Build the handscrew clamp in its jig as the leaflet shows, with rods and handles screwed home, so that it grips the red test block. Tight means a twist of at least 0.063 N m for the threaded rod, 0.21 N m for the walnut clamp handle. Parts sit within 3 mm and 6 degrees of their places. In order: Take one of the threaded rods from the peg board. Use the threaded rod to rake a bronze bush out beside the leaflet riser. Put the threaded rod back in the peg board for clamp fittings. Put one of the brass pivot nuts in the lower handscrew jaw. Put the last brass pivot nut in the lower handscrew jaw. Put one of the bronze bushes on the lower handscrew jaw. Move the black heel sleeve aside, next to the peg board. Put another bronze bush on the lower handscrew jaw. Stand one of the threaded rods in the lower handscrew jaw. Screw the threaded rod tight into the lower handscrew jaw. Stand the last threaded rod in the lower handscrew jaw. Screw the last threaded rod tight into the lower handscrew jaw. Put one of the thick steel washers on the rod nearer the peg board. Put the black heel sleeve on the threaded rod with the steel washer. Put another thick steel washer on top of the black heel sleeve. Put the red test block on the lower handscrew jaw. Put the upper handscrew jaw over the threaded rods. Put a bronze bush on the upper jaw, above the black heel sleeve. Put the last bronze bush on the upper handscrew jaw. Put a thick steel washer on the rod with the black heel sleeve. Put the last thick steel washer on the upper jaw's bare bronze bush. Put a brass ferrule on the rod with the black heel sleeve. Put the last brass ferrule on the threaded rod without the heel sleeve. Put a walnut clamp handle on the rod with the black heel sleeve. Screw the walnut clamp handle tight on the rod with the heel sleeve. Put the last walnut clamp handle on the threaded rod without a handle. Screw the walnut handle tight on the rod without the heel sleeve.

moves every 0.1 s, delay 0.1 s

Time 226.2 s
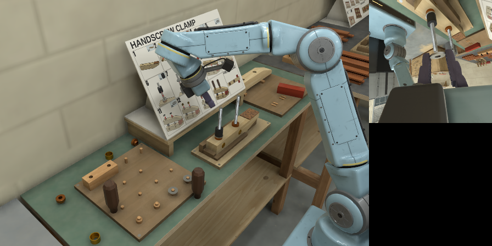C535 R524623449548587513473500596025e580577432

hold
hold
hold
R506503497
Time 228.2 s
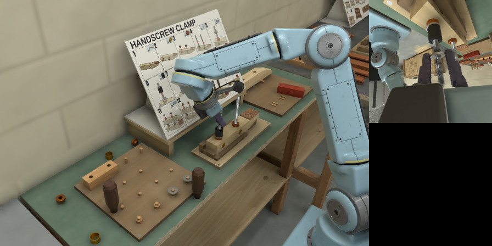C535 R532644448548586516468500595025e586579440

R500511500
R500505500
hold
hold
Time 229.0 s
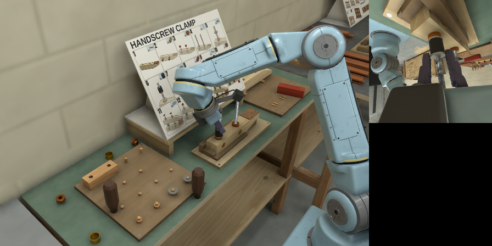C535 R532646448547586517468499595025e586580441

hold
hold
hold
hold
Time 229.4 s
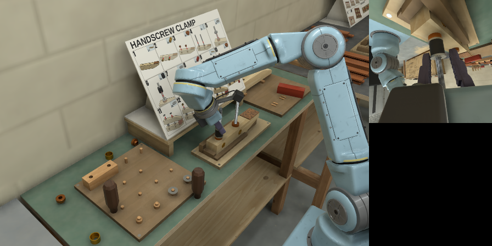C535 R532647448548586516468500595031e586580442

R500499500500500500506
R500500498
R500489498
R500470499
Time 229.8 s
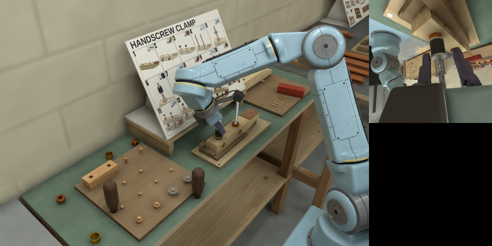C535 R532646448548586516468500595037e586580441

R501457499500500500506
R501456501e507488479
R509462509499502501500e513490484
R523473521499507504500e524489488
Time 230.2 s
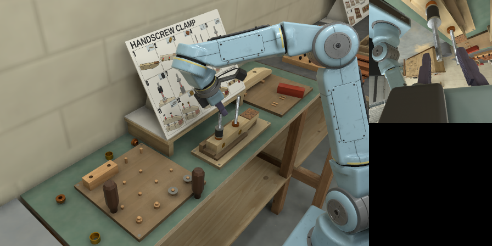C535 R532628448547587516468500595043e589574433

R532486531499510506500
R533497535499510506500
R532504536500510506500
R531509535500511506500e523499503
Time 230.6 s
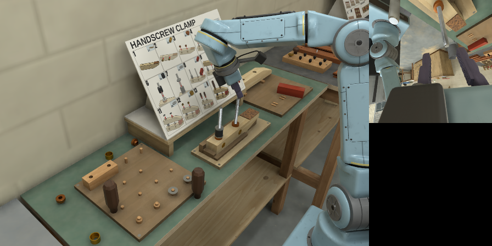C535 R548624464540591508484499599043e602570428

R530512536501511506500e522501507
R529514537501510507500
R529515537501510507500
R530516538501510506500
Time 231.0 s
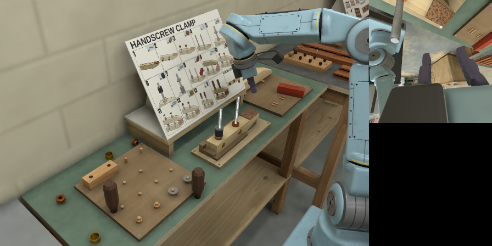C535 R560629478533594503499497600043e609570430

R530515537501510506500e520507514
R531515538502511507500e521508517
R531516539502511507500e521509517
R530515538501510507500e520511519
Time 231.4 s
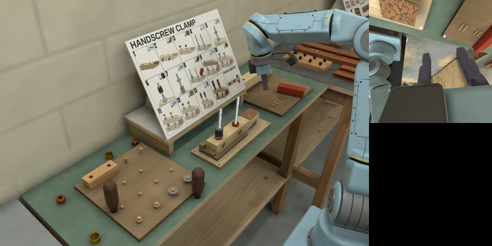C535 R574636495523597501515496599043e618573436

R530515538501510507500e520513520
R530515538501510506500e519514520
R530515538501510506500e519516520
R529515538502510506500e519517520
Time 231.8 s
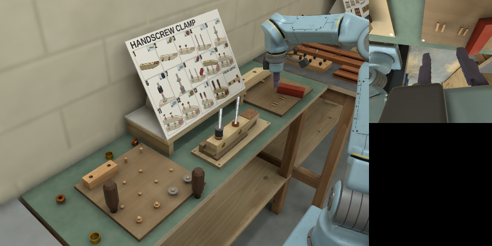C535 R587643511514599499531497595043e627579445

R530515538502510507500
R530515539501510507500
R527516534501509506500
R520520526501507504500
